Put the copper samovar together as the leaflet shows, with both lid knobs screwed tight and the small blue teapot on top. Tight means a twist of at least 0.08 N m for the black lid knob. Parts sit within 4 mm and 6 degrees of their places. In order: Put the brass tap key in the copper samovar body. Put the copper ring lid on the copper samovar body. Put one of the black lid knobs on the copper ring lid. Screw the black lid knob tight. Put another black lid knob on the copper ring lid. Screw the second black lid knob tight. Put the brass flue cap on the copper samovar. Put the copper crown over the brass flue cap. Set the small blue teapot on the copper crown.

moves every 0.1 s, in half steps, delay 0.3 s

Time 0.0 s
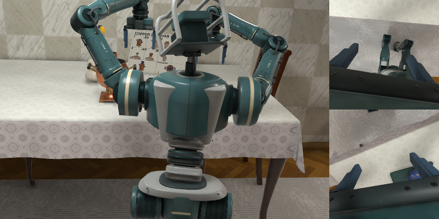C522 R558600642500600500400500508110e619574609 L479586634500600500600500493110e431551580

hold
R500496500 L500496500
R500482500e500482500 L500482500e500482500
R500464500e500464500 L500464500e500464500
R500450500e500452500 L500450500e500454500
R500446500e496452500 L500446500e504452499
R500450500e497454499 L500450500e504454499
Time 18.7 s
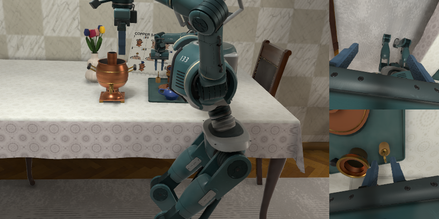C522 R502654795499598521400500495028e549590724 L471566528500600500491500600110e532531490

R498536507
R500532506
R502524506
R501512504
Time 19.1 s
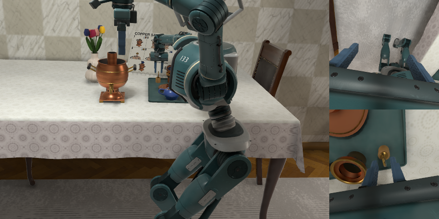C522 R501660797500599510400500495028e536593725 L471566528500600500491500600110e532531490

R501504502
hold
hold
R500500500500500500493
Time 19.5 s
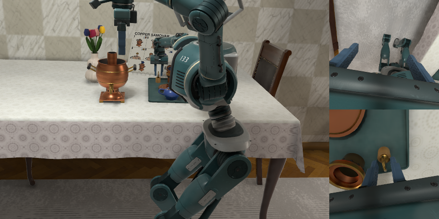C522 R501664798500599511400500495028e532595725 L471566528500600500491500600110e532531490

hold
R500500500500500500493
R500500500500500500493
R500500500500500500493
R500500500500500500495
R500500500500500500496
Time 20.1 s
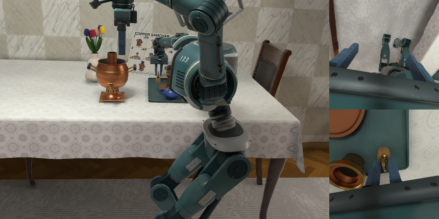C522 R501664798500599511400500495018e532595725 L471566528500600500491500600110e532531490

R500500500500500500497
hold
hold
R500500500500500500497
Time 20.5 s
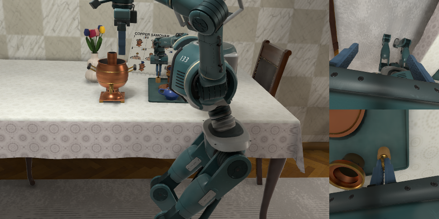C522 R501664798500599511400500495005e532595725 L471566528500600500491500600110e532531490

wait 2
R500494500500500500504
R501488502
R500482500
R500480500
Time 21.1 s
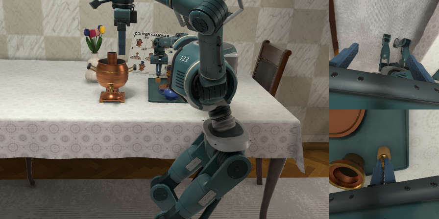C522 R501664798500599511400500495004e532595725 L471566528500600500491500600110e532531490

R501476497
R501476497
R502476499
R502476499
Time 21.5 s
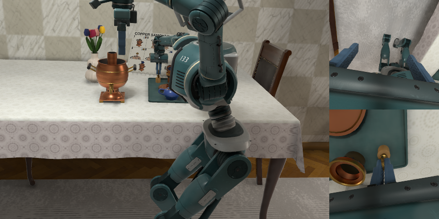C522 R501661798500599511400500495004e533594725 L471566528500600500491500600110e532531490

R502476499
R499476498
R497480499
R498488501
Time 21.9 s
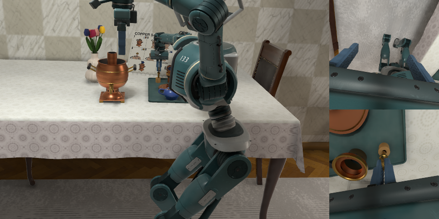C522 R501656798500599511400500495004e535593725 L471566528500600500491500600110e532531490

R498494501
hold
hold
hold
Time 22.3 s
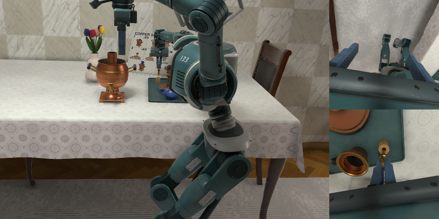C522 R501652798500599511400500495004e536592725 L471566528500600500491500600110e532531490

R500486483500496500500
R500468466500490500500
R498446449500486500500e569490495
R493438438500484500500
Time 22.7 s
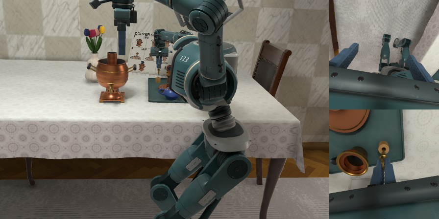C522 R501651798500599511400500495004e536592725 L471566528500600500491500600110e532531490

R492440430500482500500
R494446425498480501500
R495454420498476501500
R495464416497470499500
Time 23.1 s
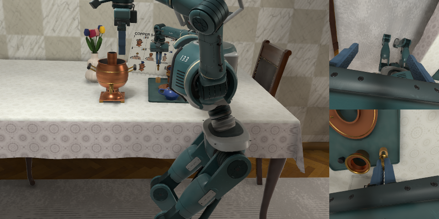C522 R500640787499599511401501485004e549590724 L471566528500600500491500600110e532531490

R492470413497466499500e542500486
R489474412498464501500
R489476412498464501500
R491478411497464499500
